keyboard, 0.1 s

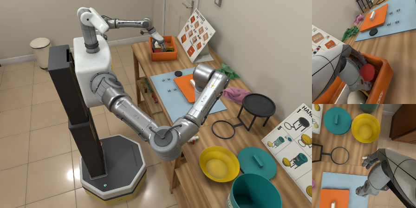R 245 785 789, 17 68 71, -5 73 -68, 68, tips 12 8 134, 26 93 136, 7 93 135, -11 43 71. L 23 997 1566, 1 100 0, -87 1 50, 53, tips 12 -13 134, 25 -82 135, 7 -81 136, -11 -46 62. Base. Camera 1919, 0 72 69, 100 0 0

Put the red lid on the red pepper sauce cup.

R> x1 L> f1 k1 l1 x15
